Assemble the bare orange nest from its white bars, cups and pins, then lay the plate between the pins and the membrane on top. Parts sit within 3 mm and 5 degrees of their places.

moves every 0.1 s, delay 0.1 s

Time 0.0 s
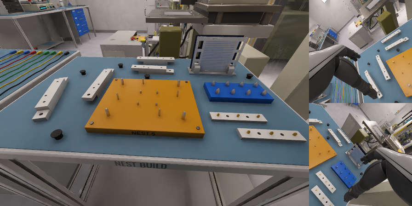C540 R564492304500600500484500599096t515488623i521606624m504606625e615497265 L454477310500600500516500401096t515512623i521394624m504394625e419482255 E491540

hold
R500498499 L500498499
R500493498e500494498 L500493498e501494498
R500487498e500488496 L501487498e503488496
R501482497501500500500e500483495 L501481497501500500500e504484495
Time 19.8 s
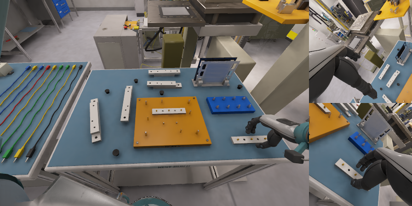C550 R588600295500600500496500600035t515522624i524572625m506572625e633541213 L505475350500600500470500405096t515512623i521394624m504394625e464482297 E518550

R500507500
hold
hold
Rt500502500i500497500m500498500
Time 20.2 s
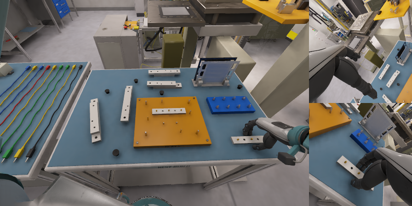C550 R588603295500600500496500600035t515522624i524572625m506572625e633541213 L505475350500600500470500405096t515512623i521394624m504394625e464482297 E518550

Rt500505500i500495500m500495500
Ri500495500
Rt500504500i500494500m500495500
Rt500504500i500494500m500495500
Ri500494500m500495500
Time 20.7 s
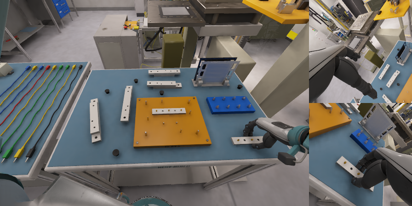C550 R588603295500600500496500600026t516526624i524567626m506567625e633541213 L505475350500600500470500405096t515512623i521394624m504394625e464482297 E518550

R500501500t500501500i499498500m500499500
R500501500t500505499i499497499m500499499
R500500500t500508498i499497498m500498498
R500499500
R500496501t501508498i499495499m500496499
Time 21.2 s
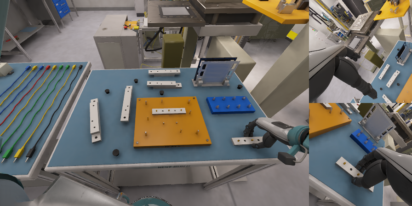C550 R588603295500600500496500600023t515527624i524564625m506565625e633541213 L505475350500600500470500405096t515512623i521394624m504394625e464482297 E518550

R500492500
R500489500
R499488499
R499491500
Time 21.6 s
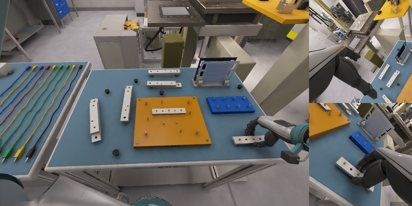C550 R588599296500600500496500600022t515527624i524564626m506565625e633540213 L505475350500600500470500405096t515512623i521394624m504394625e464482297 E518550

R500496500
hold
hold
R485491503
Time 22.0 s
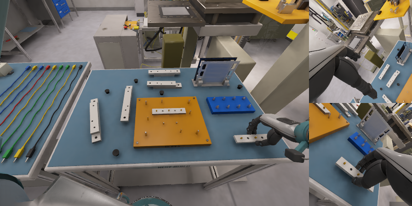C550 R588597295500600500496500600022t515527624i524564626m506564625e633540213 L505475350500600500470500405096t515512623i521394624m504394625e464482297 E518550

R469482507
R451480511e492499547
R439482514e485498562
R433485515
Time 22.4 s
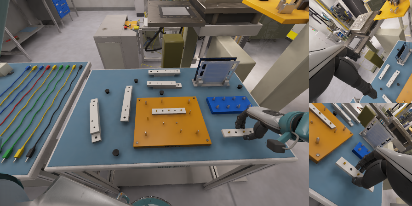C550 R569590300500600500496500600022t515527624i524564626m506564625e629539231 L505475350500600500470500405096t515512623i521394624m504394625e464482296 E518550

R431489515
R431495516
R430498516e448504563
R430503515e443503555
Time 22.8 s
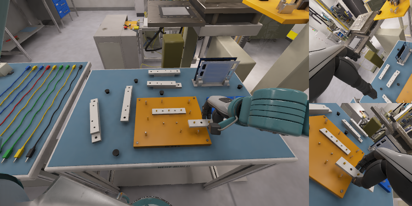C550 R539587306500600500496500600022t515527624i524564626m506564625e611541261 L505475350500600500470500405096t515512623i521394624m504394625e464482297 E518550

R433507514501500501500e441506545
R448516511e453511529
R467522507
R484516503
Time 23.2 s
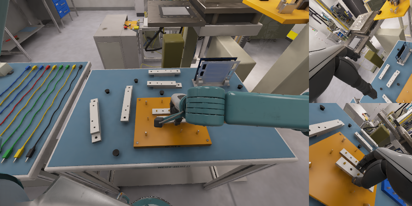C550 R517593311500600500497500600022t515527624i524564626m506564625e591545274 L505475350500600500470500405096t515512623i521394624m504394625e464482296 E518550

hold
hold
hold
hold
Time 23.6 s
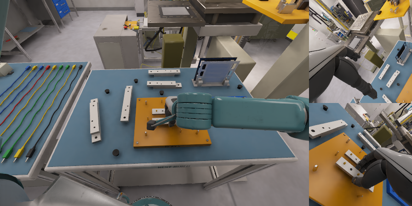C550 R516595311499600501496499600022t515527624i524564626m506564625e590546275 L505475350500600500470500405096t515512623i521394624m504394625e464482297 E518550

R500503500
R500506500
R500507500499500500500
R500506500
R500505500
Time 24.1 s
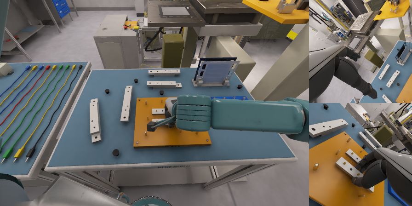C550 R516597311499600500496500600022t515527624i524564626m506564625e590548275 L505475350500600500470500405096t515512623i521394624m504394625e464482297 E518550

R500503500
hold
hold
hold
L499501502
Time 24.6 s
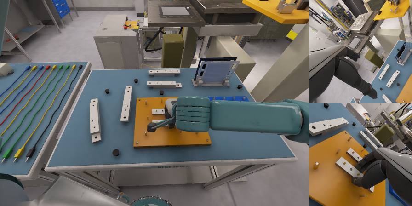C550 R516598311499600500496500600022t515527624i523564626m506564625e590548275 L505475350500600500470500405096t515512623i521394624m504394625e464482297 E518550

L496504507500502499500
L492508513500504499500
L487512519501505498500
L482517525501506497500
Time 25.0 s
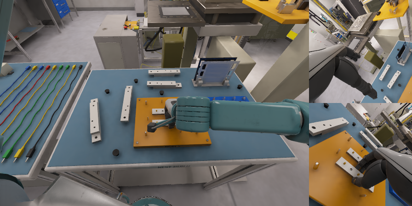C550 R516598311499600500496500600022t515527624i523564626m506564625e590548275 L502478355502600501465501406096t515512623i521394624m504394625e460486301 E518550

L476523529501508497500e469522523
L471529531502509498500e464527524
L467535531502509498500e459535522
L463541528502510498500e455539520
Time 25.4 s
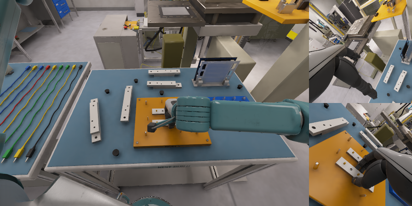C550 R516598311499600500496500600022t515527624i523564626m506564625e590548275 L491490368506600503454505412096t515512623i521394624m504394625e445498311 E518550

L459547524503510499500e449543515
Re500500500 L457552518503510500500e448544509
L457556511502510502500e448545501
L457557503502510503500e447543493
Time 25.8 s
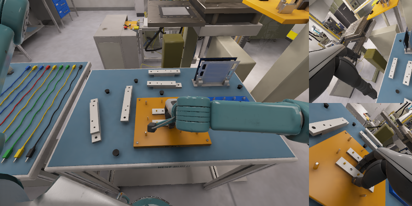C550 R516598311499600500496500600022t515527624i523564626m506564625e590548274 L473512376506600506441509420096t515512623i521394624m504394625e423517315 E518550

L459556496501507502500e448540486
L462553491500503500500e449533479
L466548486499502499500e453528474
L470544481499502500500e458521472
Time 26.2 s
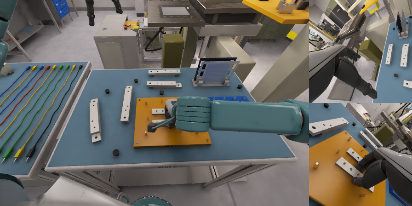C550 R516598311499600500496500600022t515527624i523564626m506564625e590548275 L458533374505600508436509424096t515512623i521394624m504394625e406529310 E518550

Rt500508498i500496499 L474539478498502501500e463514471
L479535477497502501500
L483529478497501501500
L487523480497501501500
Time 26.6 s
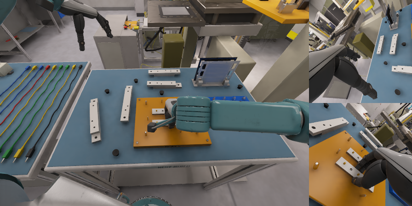C550 R516597311499600500496500600022t515527624i524564626m506564625e590548274 L447549364504600505433506426096t515512623i521394624m504394625e389536297 E518550

L490517483498501501500
L494511488498501501500
L497506494
hold
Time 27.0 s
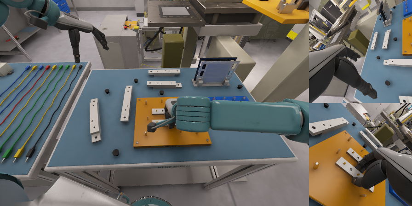C550 R516597311499600500496500600022t515527624i524564626m506564625e590548275 L444555357502600503432504426096t515512623i521394624m504394625e382536289 E518550

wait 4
Li501500500m501500500
Li502500500m502500500
Li502500500
L500500500
hold
hold
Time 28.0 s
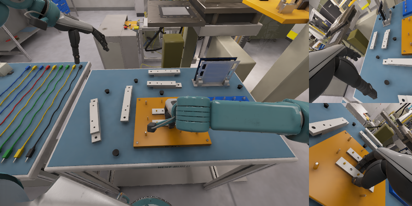C550 R516597311499600500496500600022t515527624i524564626m506564625e590548275 L443555357502600502432503426096t515512623i523394624m506394625e382536289 E518550

hold
Rt500505499i500498499m500498499 L500512501500507500500t500497501i501507501m500504500
R500500500t500501500i500499500m500499500 L501527501500514500500t500491501i501512501m500509500
Rt500499500i500501500m500501500 L501544501500518500500t500489501i500514500m500512500
Rt500499500i500502500m500502500 L500556501500520500500t500488500i500512500m500512500
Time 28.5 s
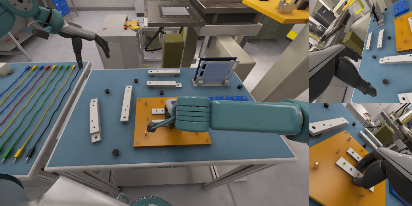C550 R516597311499600500496500600023t515526624i524564626m506564625e590548275 L444563357503600502423503436088t515506624i524405625m506400625e382538289 E518550

R500500500t500498500i500502500m500502500 L499561500500521500500t500489500i500512500m500512500
R500499500t500498500i500503500m500503500 L499559500500521500500t500488500i500513500m500512500
R501495500t500495500i500507500m500506500 L499548500500518500500t500487500i500512500m500512500
R503491500500499500500t500497500 L499534501500513500500t500489500i500512500m500512500
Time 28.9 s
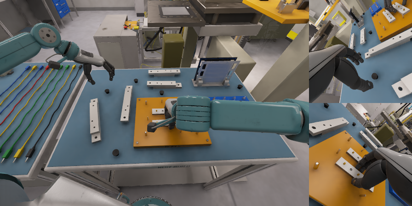C550 R516597311499600500496500600031t515523624i524568626m506569625e590548274 L443590357503600501406503465054t515489624i524423625m506418625e384546289 E518550

R515482496500497500500t500499500 L499518500t500490500i500505500m500512500
R531473492501494500500i500501500 L500506500501502500500t500490500i500505500m500505500
R548473487501492500500e551480469 Lt500496500m500505500
R560478484500491500500e560481454 Lt500497500
